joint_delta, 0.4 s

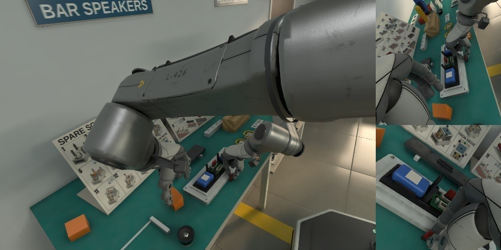R joints 72 -3 -96 86 34 -94 123, 527 211 28, 4 -1 -100, 98 -21 4, 0, tips 17 41 135, 18 59 136, 7 47 75, -11 44 67. L joints 84 89 -96 88 144 -63 -81, 566 486 218, 0 0 -100, -21 98 0, 66, tips 12 -10 134, 26 -92 135, 7 -92 135, -11 -44 71. Torso joints 705. Base. Camera 347 744 565, 48 -73 -49, -86 -49 -11

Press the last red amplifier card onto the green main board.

R516505501513515497507500t501505499i500496498m500500499r500500499 L501501500501500499501501t500500500i500500500m500500500r500500500 T499 B500500500
